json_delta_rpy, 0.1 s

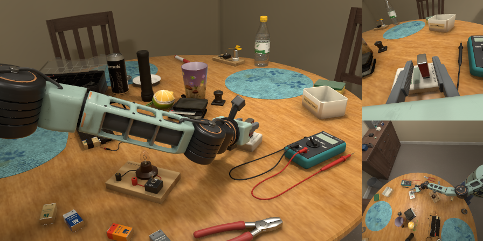R 782 -480 820, 91 -34 -26, -35 -94 -1, 37. Camera -15 -540 1244, 85 26 -46, 27 -96 -6

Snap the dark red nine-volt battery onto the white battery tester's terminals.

{"arm": {"position": {"x": -7.3, "y": 2.0, "z": 17.3}, "grip": 0.82}}
